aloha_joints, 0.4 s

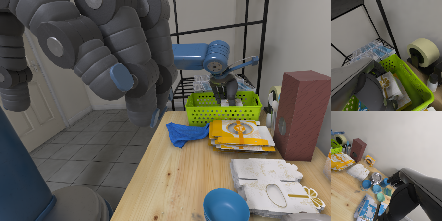R joints 38 34 -24 116 32 -100 33, 739 -259 1106, 0 0 -100, 100 0 0, 136, tips 21 -15 175, 30 148 177, 6 149 178, -18 150 173, -40 147 146. L joints 53 5 -26 37 -14 -82 103, 964 334 818, 17 -2 -99, -9 -100 0, 81, tips 21 -15 176, 30 -118 178, 6 -117 178, -18 -116 173, -39 -115 156. Torso joints 487. Camera 863 -388 1145, -26 88 -41, 97 22 -13
[0.918, 0.095, -0.457, 0.639, -0.250, -1.431, 1.806, 0.59, 0.021, -0.015, 0.176, 0.030, -0.118, 0.178, 0.006, -0.117, 0.178, -0.018, -0.116, 0.173, -0.039, -0.115, 0.156, 0.670, 0.588, -0.414, 2.023, 0.551, -1.752, 0.585, 1.00, 0.021, -0.015, 0.175, 0.030, 0.148, 0.177, 0.006, 0.149, 0.178, -0.018, 0.150, 0.173, -0.040, 0.147, 0.146, 0.487]

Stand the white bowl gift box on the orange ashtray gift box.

[0.916, 0.095, -0.459, 0.643, -0.253, -1.434, 1.809, 0.67, 0.021, -0.008, 0.176, 0.030, -0.125, 0.178, 0.006, -0.125, 0.178, -0.018, -0.124, 0.173, -0.039, -0.124, 0.156, 0.670, 0.589, -0.413, 2.025, 0.551, -1.753, 0.585, 1.00, 0.021, -0.015, 0.175, 0.030, 0.148, 0.177, 0.006, 0.149, 0.178, -0.018, 0.150, 0.173, -0.040, 0.147, 0.146, 0.487]
